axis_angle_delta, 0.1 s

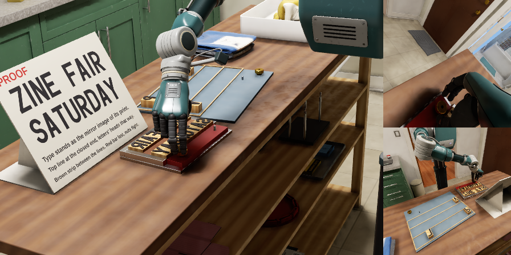R 362 152 50, 0 1 -100, -36 93 1, 34, tips 15 22 124, 24 71 125, 6 71 125, -10 40 66, -22 39 60. Base. Camera -291 1236 664, 45 -79 -41, -88 -48 -5

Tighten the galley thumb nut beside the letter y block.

position: 0.0 -0.1 -0.6; gripper: 3.3; thumb: 0.0 0.1 0.0; index: 0.0 -0.1 0.0; middle: 0.0 0.0 0.0; ring: 0.0 0.0 0.0; little: 0.0 0.0 0.0
base: 0.0 0.0 0.0
